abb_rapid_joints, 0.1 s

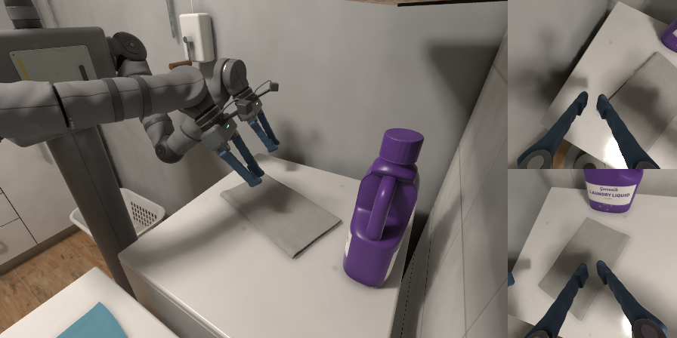R joints 88 6 -93 81 -141 78 -142, 648 125 972, 50 23 -83, 38 -92 -3, 19. L joints 33 -12 16 116 96 146 112, 575 336 954, 45 20 -87, 35 -94 -3, 19. Camera 948 -305 1303, -50 70 -51, 83 56 -3
T_ROB_R: MoveAbsJ [88.0,5.6,-93.2,80.6,-141.4,78.0,-141.9], vmax, fine, tool0;
T_ROB_R: g_MoveTo 18.6;
T_ROB_L: MoveAbsJ [32.7,-11.5,16.4,115.5,96.0,146.2,111.9], vmax, fine, tool0;
T_ROB_L: g_MoveTo 19.3;

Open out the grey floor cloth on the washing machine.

T_ROB_R: MoveAbsJ [84.1,-2.0,-95.5,67.0,-145.0,65.2,-139.8], vmax, fine, tool0;
T_ROB_L: MoveAbsJ [24.8,-12.2,11.0,119.0,108.6,130.5,130.7], vmax, fine, tool0;
